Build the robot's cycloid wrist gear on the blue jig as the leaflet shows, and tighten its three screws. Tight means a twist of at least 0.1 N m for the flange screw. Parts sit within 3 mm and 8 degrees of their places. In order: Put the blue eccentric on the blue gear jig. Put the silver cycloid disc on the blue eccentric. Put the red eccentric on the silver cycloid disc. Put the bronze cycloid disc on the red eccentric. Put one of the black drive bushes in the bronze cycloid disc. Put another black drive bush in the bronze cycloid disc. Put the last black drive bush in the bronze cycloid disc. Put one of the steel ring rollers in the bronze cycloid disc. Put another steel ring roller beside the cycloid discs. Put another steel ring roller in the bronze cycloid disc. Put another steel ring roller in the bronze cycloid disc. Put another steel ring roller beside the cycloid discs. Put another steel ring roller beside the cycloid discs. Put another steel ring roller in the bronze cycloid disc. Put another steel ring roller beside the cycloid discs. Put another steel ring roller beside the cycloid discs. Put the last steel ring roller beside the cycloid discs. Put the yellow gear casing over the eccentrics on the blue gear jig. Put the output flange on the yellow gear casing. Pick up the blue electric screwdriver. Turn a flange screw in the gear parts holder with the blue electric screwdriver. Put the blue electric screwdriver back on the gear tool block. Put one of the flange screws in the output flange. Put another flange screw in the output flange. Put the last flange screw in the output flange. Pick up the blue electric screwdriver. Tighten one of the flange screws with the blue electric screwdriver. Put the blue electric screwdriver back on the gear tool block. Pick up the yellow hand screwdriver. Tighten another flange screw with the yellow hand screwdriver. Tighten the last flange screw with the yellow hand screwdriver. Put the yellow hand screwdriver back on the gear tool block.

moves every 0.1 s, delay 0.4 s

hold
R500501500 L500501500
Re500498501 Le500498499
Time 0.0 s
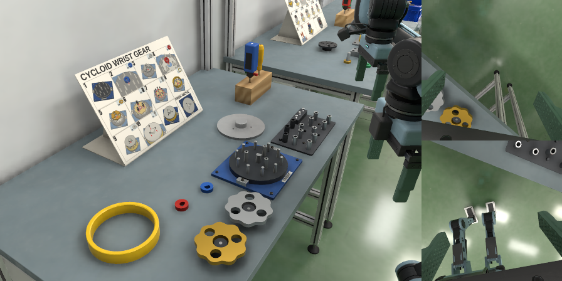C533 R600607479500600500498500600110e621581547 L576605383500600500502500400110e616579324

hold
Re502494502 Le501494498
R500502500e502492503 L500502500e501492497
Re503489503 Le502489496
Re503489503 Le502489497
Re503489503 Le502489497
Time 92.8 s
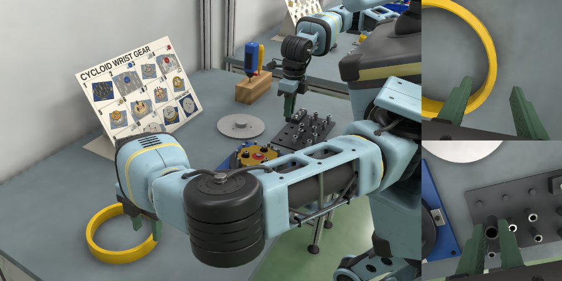C533 R557647513500600500554500584017e611580566 L462658400500600500584500446047e503583337

R482498461
R482497461
R481497461
R480497461
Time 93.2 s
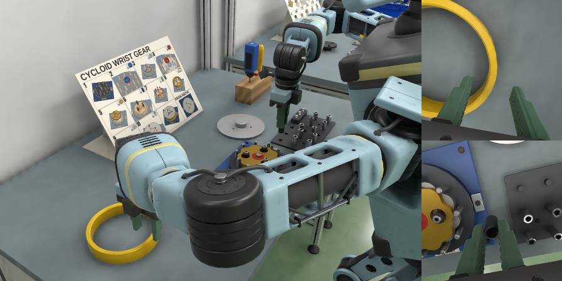C533 R549647496500600500554500584017e593579557 L462658400500600500584500446047e503583337

R482499464
R485502468e478500473
R490508479
R495511490
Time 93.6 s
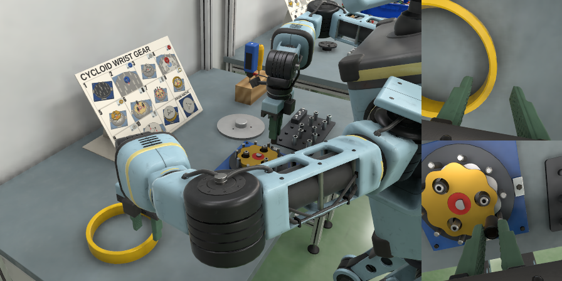C533 R541646478500600500554499584017e579580544 L462658400499600500584500446047e503583337

R499508497
R500503500
hold
hold
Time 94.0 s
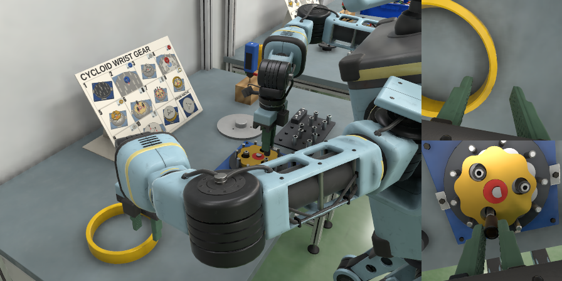C533 R536649469500600500554500584017e572581536 L462658399500600500584500446047e503583337

hold
hold
R500500501
R500501501
R500502501
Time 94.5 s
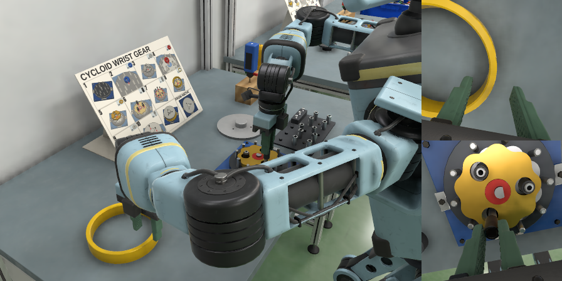C533 R536649469500600500554500584017e572582536 L462658400500600500584501446047e503583337

R501503501
R501503500
R500503500
R500503500
R501503500
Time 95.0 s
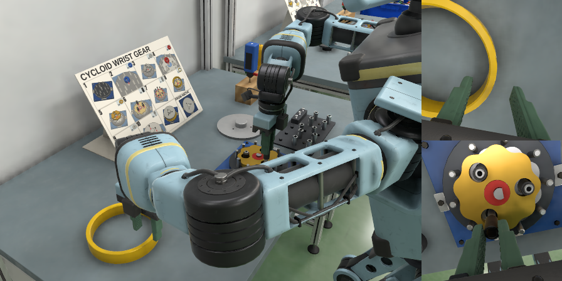C533 R536650469500600500554500584017e572582536 L462658400500600500584501446047e503583337

R501504500
R501505500
R501505500
R501505500
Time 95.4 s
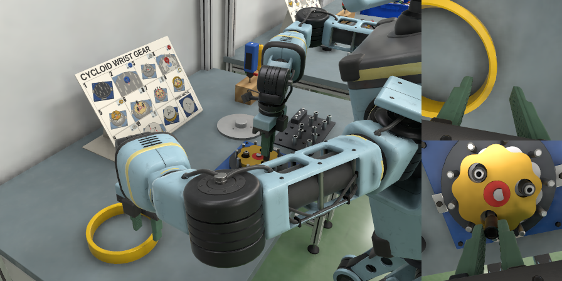C533 R536651469500600500554500584017e572583536 L462658400500600500584500446047e503583337

R501505500
R501505500
R501506501
R501505501
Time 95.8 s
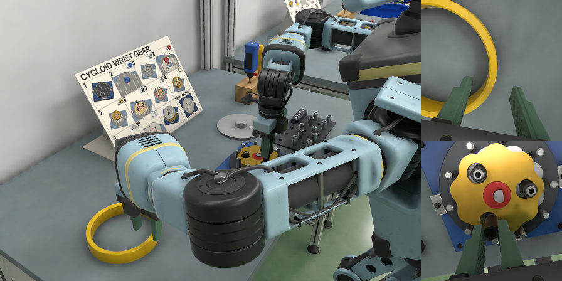C533 R536653469500600500554500584017e572584536 L462658400500600500584500446047e503583337

R501505501
R500505500
R500505500
R500504500
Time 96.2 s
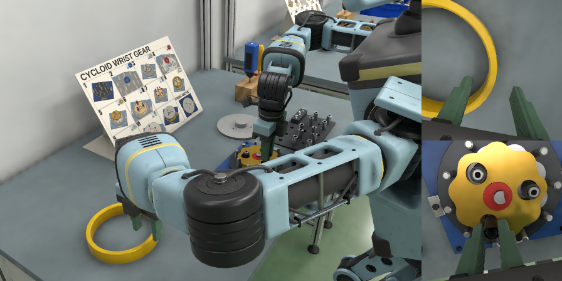C533 R536655469500600500554500584017e572585536 L462658399500600500584500446047e503583337

R500504500
R500505500
R500505500
R500504500
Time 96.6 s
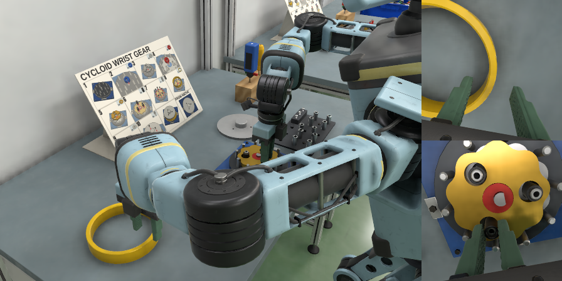C533 R536657469500600500554500584017e572586536 L462658400500600500584500446047e503583337

hold
hold
R500500500
hold
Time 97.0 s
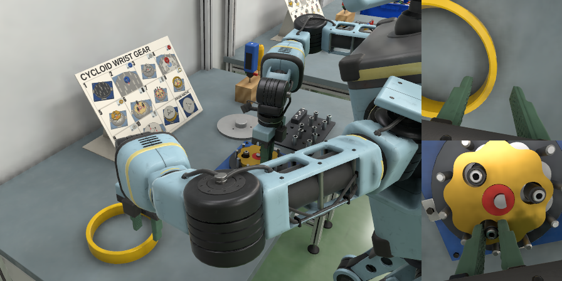C533 R536659469500600500554500584017e571587535 L462658400499600500584501446047e503583337

hold
hold
R500500500500500500515
R500500500500500500507
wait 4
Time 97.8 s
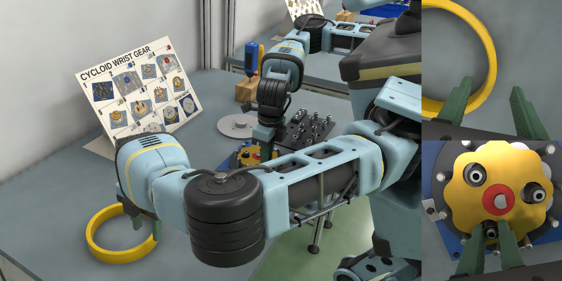C533 R536659469500600500554500584027e571587535 L462658400499600500584500446047e503583337

hold
R500495501
R501488502
R506485508
R512487516
R518493526
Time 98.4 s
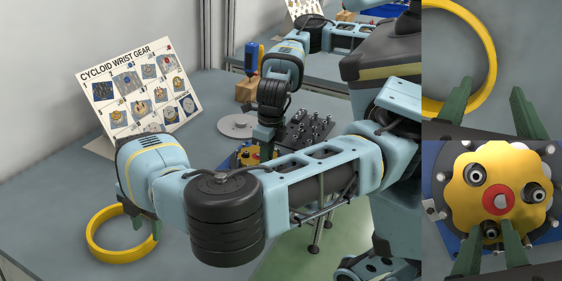C533 R536658469500600500554500584024e572587536 L462658400500600500584500446047e503583337

R523498531
R525500533
R524500534
R524500534
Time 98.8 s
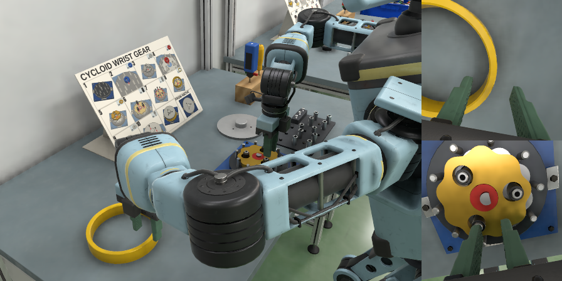C533 R541653476500600500554500584024e577584543 L462658399500600500584501446047e503583337

R524500534e536496526
R525500534
R525501532
R522505528
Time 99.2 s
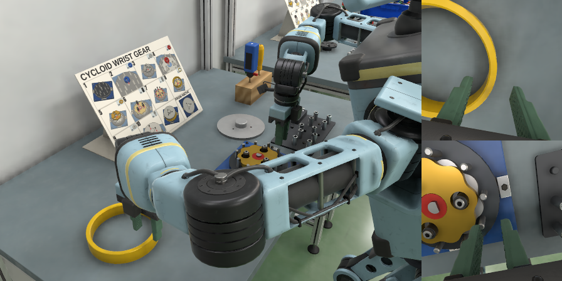C533 R552653490500600500554500584024e591583555 L462658400500600500584501446047e503583337

R517510523
R510515514
R503516506
R500512501
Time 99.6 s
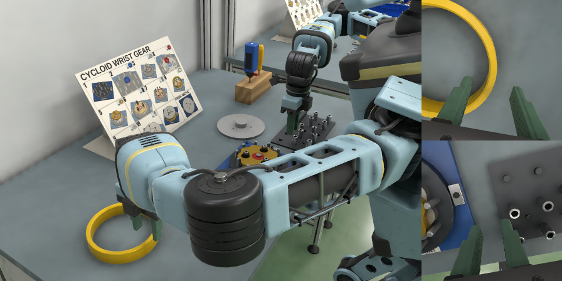C533 R562654504499600500554500584024e607583565 L462658400499600500584501446047e503583337

hold
hold
hold
R500502500e499497500
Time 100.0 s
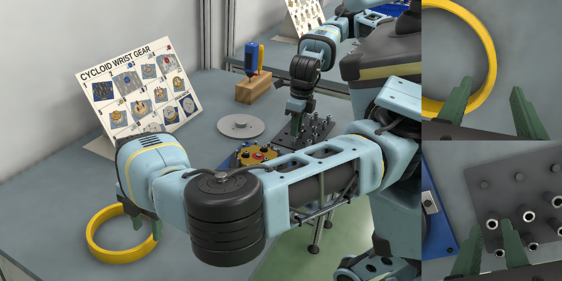C533 R564660508500600500554500584024e611586567 L462658400500600500584500446047e503583337

R500504500
R500506500
R500508500
R500507500
R500505500
